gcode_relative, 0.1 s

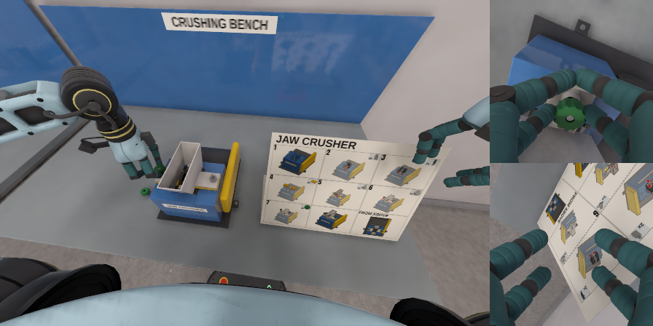R 331 -332 314, 0 -1 -100, 87 49 0, 36, tips 19 -26 131, 19 26 131, -19 26 131, -19 -26 131. L 359 284 183, 0 0 -100, 94 33 0, 0, tips 19 9 127, 19 -3 125, -19 -20 130, -19 18 130. Camera 126 6 549, 60 5 -79, 9 -100 0

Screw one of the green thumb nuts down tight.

T1 G91 G1 X0.0 Y0.0 Z0.0 A0.0 B0.0 C0.0 S36.8
T2 G91 G1 X3.0 Y0.0 Z0.0 A0.0 B0.0 C-8.2 S16.7
T2 M100 (thumb) 0.0 4.8 2.2
T2 M100 (index) 0.0 -7.8 3.4
T2 M100 (middle) 0.0 -7.5 4.0
T2 M100 (ring) 0.0 9.1 4.0
